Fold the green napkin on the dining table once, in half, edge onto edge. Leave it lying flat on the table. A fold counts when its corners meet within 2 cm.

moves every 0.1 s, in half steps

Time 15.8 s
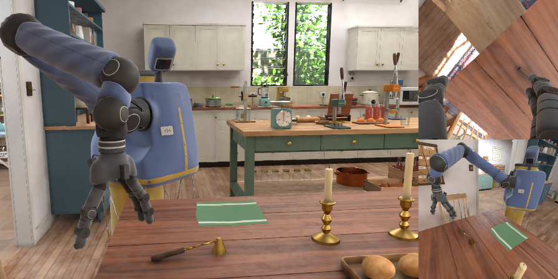C509 R441576442499600500563501578152t500408677i515590678m485590678e362460509

R501504498t500501500i500499500m500499500
R501496498t500509500i500491500m500491500
R500482496t500512500i500488500m500488500
R500482496t500511499i500489499m500489499
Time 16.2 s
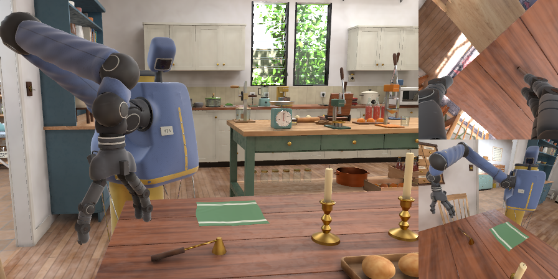C509 R441573442500600500563501578138t500419677i515579679m485579679e361459510

R501494498t500508499i500490499m500490499
Rt500507500i500489500m500489500
Rt500506500i500488500m500488500
Rt500506500i500488500m500488500
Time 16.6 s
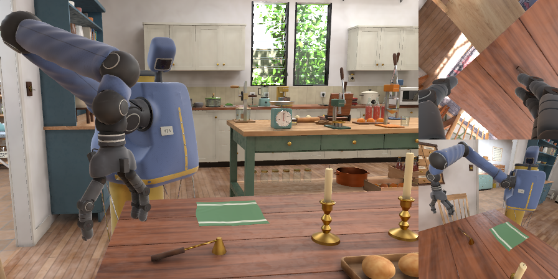C509 R441572442499600500563501578116t500427677i515566678m485566678e362458510

Rt500507500i500488500m500488500
Rt500508500i500488500m500488500
R500508494t500508500i500488500m500488500
Rt500509500i500488500m500488500
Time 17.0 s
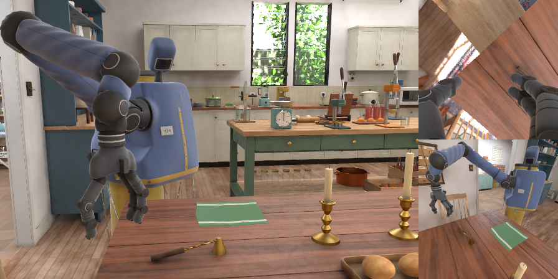C509 R441573442499600500563501578092t500437677i515551678m485551678e362458510

Rt500509500i500488500m500488500
Rt500510500i500488500m500488500
Rt500510500i500488500m500488500
Rt500510500i500488500m500488500
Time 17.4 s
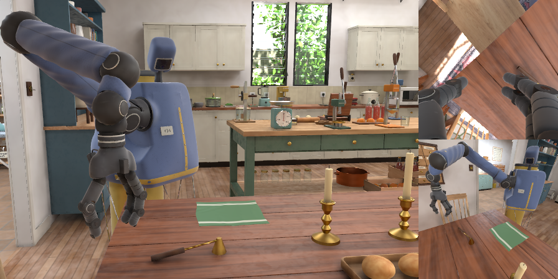C509 R441573441499600500563501578066t500449677i515537678m485537678e362458510

R501504498t500512500i500488500m500488500
R501496498t500512500i500489500m500489500e492488503
R501484496t500512500i500495500m500495500e492476503
R501474496t500512500i500496500m500496500e492466503
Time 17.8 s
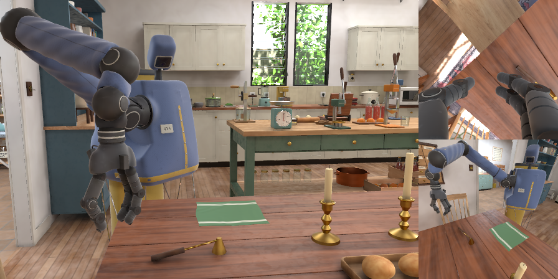C509 R442569441499600500563501578041t500463677i515526678m485526678e362456510

R499466497t500512500e491458505
R499456497t500502499i500497499m500497499e493452508
R501452498t500507497i500492498m500492498e493452508
R501458496t500501500i500499500m500499500e493454506
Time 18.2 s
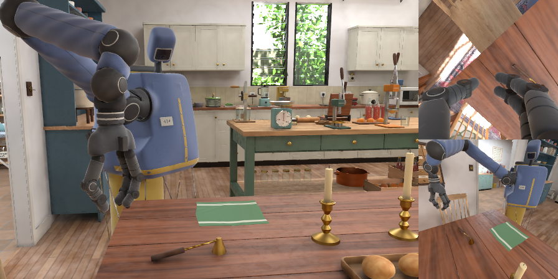C509 R441560442499600500563501578030t500470676i515523677m485523677e362447511

R501464496t500509498i500496499m500496499e494456504
R501466498t500514496i500492497m500492497e491458505
R501466498t500501501i500503501m500503501e491458505
R500464496e491458505
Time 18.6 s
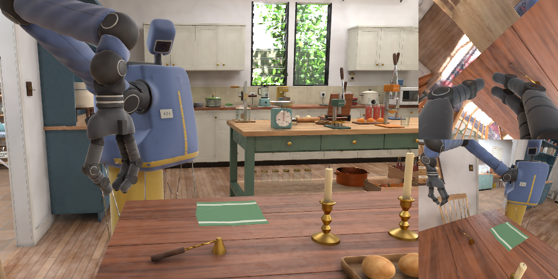C509 R441550442499600500563501578017t500479675i515519677m485519677e362438511

R500466496e492458503
R501466498e492456503
R501464498e491456505
R501464496e491458505
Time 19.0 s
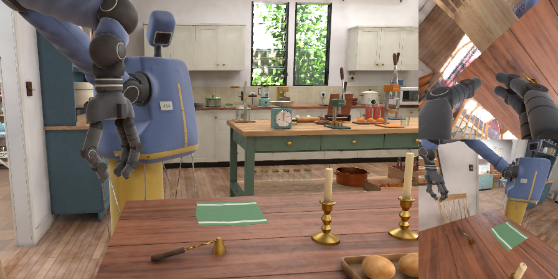C509 R441541442499600500563501578026t500475676i515524678m485524678e362429511

R501466496e491460505
R500468496e491460505
R499468497e490460504
R501466498e490458504
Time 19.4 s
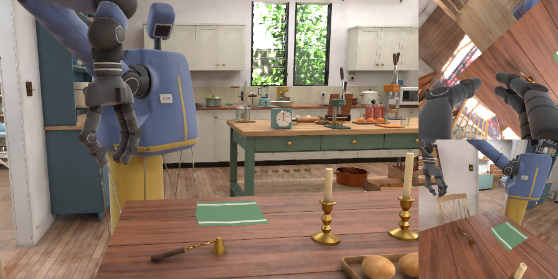C509 R441533442499600500563501578026t500475676i515524678m485524678e362420511

R501466496e491458505
R501468496e491460505
R501470498e490462504
R499474497e490462503
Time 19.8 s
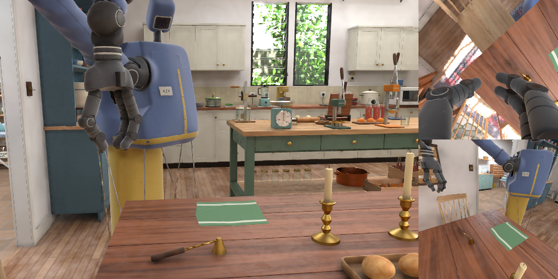C509 R442526442499600500563501578026t500475676i515524678m485524678e362412511

R500484496e491470501
R501496496
hold
hold
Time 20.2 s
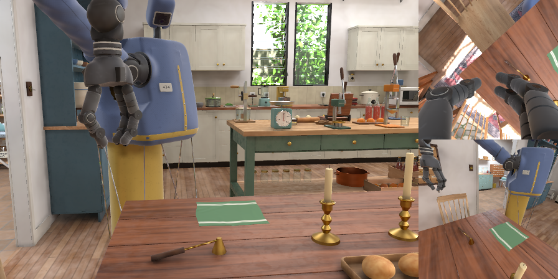C509 R442523442499600500563501578026t500475676i515524678m485524678e362409510

R500500496
hold
hold
hold
R500506496
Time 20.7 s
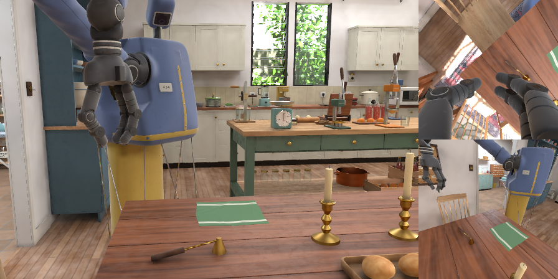C509 R441523442499600500563501578026t500475676i515524678m485524678e362409510

R497506497
R495504496
R493504495500502500500
R493506497
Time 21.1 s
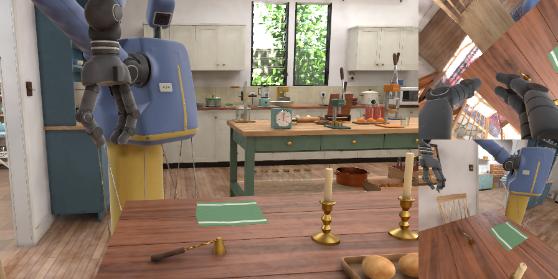C509 R440523441499600500563501577026t500475676i515524678m485524678e361409510

R491506496501502498500
R489506496501504498500
R484506496
R484506496500504500500e478496511
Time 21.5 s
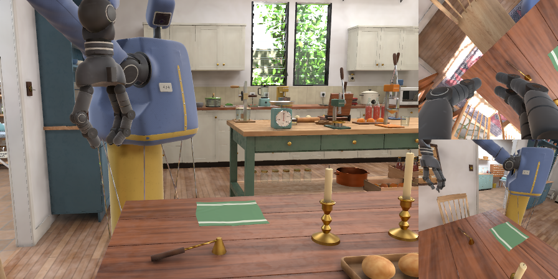C509 R437523441500600500565500576026t500475676i515524678m485524678e358410511

R484506496500504500500e478496511
R484506496501504498500e474500511
R482508497501504498500
R480510496501506498500
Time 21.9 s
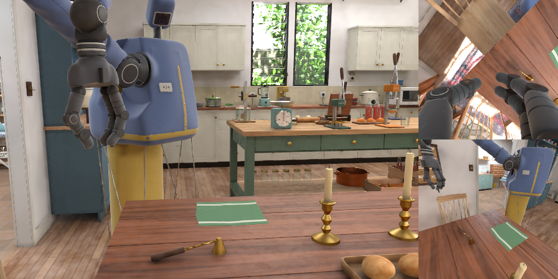C509 R433524441502600500568499574026t500475676i515524678m485524678e354411512

R478510496501506498500
R477512497501506498500
R478512500500506500500e469502513
R478512500501506498500e471500514
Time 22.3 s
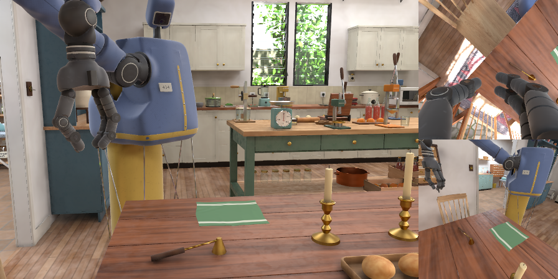C509 R428525441503600500571498570026t500475676i515524678m485524678e349413513

R477514499501506498500
R475516499501506498500
R475516499501506498500
R477516499501506496500
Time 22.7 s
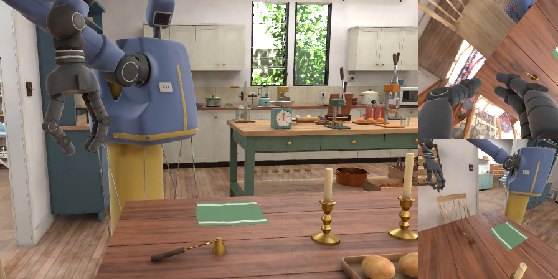C509 R423527442505600500574497567026t500475676i515524678m485524678e343416514

R478520502501506496500e462512515
R480520503501506498500
R479522505503508499500
R479524505503508497500
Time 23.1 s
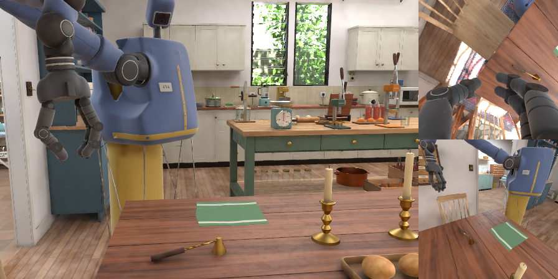C509 R417531443507600501578494562026t500475676i515524678m485524678e337419516

R479526505501508496500
R481526505501506496500
R484528509503506497500
R487530510503506497500
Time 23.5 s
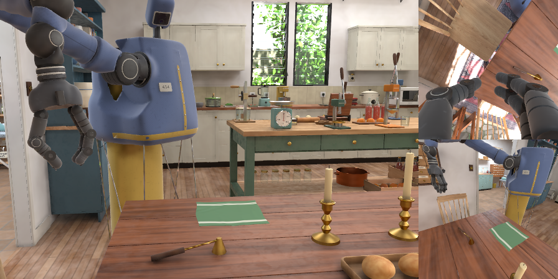C509 R413536445511599502581491558026t500475676i515524678m485524678e330425517

R490532509504506495500
R490532509504508495500
R491534512504508495500
R495536513504506495500e468532511
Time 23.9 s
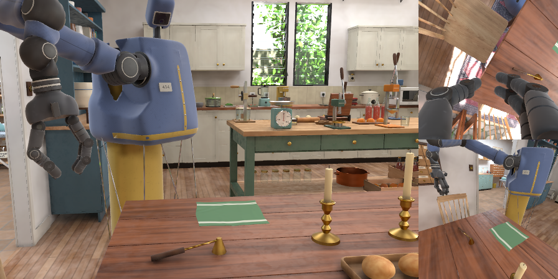C509 R410542448515599503583486553026t500475676i515524678m485524678e324432518

R499536513504504495500e468536509
R503538514504504495500e470534510
R507536516503506497500e475530509
R509538516504506495500e477532508
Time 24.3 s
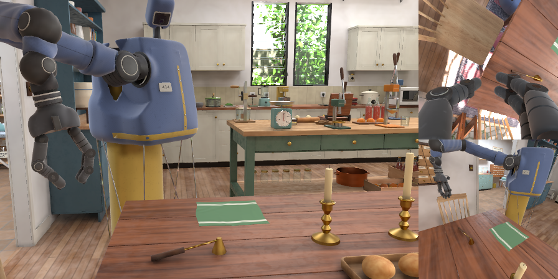C509 R410549452518598505585482550026t500475676i515524678m485524678e319442518

R513538516504504495500e477530508
R517538517504502495500e481532505
R519538518504504495500e483528506
R522538520507504494500e485528505
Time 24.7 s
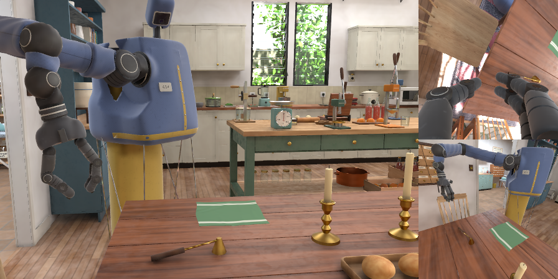C509 R414557457522597508586477546026t500475676i515524678m485524678e315452518

R526538521507502494500e488526504
R531536521504502495500e490526503
R534536522504502495500e494530500
R536534523504500495500e496528499
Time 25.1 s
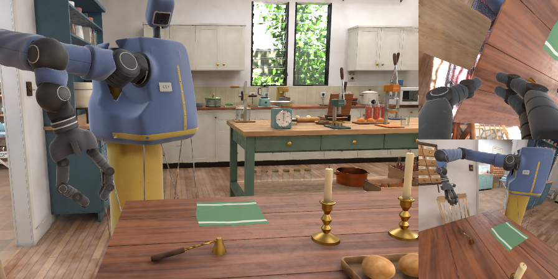C509 R421565463526596511585472544026t500475676i515524678m485524678e315462516

R539532522504500495500e499526497
R541532523504500495500e499524497
R544530526504500495500e501526496
R545528527504498495500
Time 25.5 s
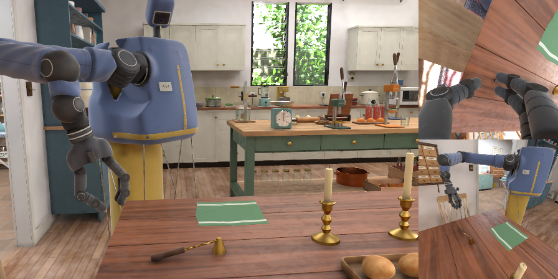C509 R430571469530595514584467543026t500475676i515524678m485524678e316471514

R550526526504498495500
R550526526504498495500
R554522528504498495500
R555520528504498495500
